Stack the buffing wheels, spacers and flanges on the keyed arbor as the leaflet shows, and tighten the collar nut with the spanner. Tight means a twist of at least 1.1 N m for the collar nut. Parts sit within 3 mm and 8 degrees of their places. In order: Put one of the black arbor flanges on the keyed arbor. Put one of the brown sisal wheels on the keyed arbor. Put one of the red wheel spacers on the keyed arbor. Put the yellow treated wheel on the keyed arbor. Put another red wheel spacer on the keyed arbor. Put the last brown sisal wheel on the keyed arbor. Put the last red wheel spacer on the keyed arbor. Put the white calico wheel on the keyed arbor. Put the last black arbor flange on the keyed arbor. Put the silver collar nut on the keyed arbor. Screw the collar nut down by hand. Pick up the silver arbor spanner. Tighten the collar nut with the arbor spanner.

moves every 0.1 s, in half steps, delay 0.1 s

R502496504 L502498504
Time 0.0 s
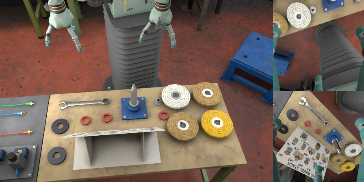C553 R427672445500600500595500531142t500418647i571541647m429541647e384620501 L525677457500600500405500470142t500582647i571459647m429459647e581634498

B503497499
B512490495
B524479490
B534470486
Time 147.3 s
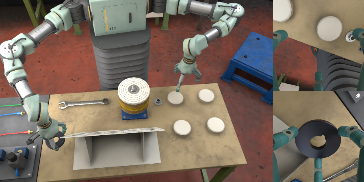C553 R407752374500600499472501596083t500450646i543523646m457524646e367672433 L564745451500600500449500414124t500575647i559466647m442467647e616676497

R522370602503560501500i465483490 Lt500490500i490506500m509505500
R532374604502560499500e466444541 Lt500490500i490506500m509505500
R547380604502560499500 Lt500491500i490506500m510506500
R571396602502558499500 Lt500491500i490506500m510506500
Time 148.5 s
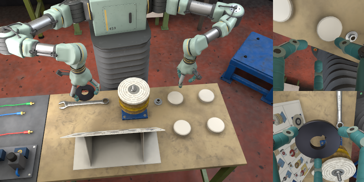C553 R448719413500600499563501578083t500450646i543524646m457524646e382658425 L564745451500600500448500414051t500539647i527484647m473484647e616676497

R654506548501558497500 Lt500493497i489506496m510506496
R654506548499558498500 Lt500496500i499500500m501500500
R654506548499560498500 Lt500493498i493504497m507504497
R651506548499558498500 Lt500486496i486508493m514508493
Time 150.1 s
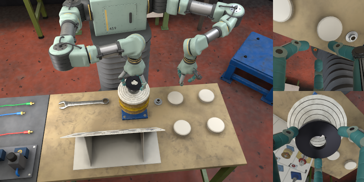C553 R499722429501600500598499522083t500450646i543524646m457524646e430663414 L564745451500600500449500414042t500529646i525485647m475486646e616676497

hold
hold
hold
hold
R495514503499506503500
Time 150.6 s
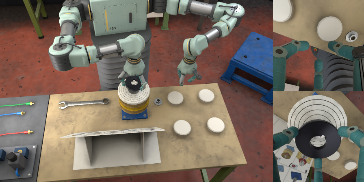C553 R499722429501600500598499522083t500450646i543524646m457524646e429663414 L564745451500600500449500414042t500529646i525485647m475486646e616676497

R494534505499510503500
R494552505
R495556504
R496546502
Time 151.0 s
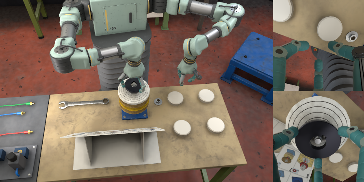C553 R498728429500600500598501518083t500450646i543524646m457524646e430666414 L564745451500600500449500414042t500529646i525485647m475486646e616676497

R496532502
R498516501
hold
hold
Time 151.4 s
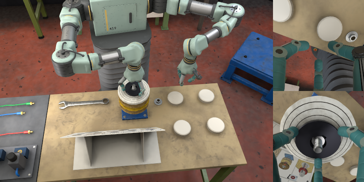C553 R498734429499600500598501518083t500450646i543524646m457524646e430671413 L564745451500600500448500414042t500529646i525485647m475486646e616676497

hold
R497496504i465483490
hold
R497498504t500512499i482491497m518491497
Rt500499500i500499500m501500500
Rt500498500i501500500m499501500
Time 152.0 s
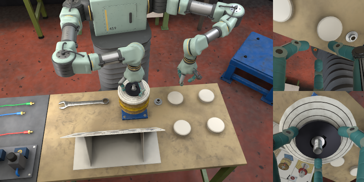C553 R498734429500600500598500518084t500449646i543524646m457524646e430672413 L564745451500600500449500414042t500529646i525485647m475486646e616676497

Rt500498500i502501500m498501500
Rt500497500i503502500m498502500
Rt500494500i506504500m494504500
Rt500495500
Ri503503500m497502500
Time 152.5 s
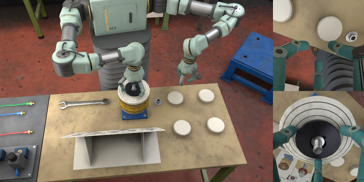C553 R498734429500600500598500518093t500445647i547526646m453527646e430672413 L564745451500600500449500414042t500529646i525485647m475486646e616676497

Rm499501500
hold
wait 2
R498474501 L478506495
R495450503500496500500 L452518487500498500500
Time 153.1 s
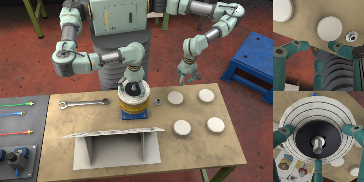C553 R498734429500600500598501518100t500442647i550529646m450529646e430672413 L564745451500600500449500414042t500529646i525485647m475486646e616676497

R479428503500478500500 L415536474500494500500
R461424506500456500500 L383550463500492500500
R443438505500428500500 L364558456498490501500
R432460506500410500500 L359560456498492501500
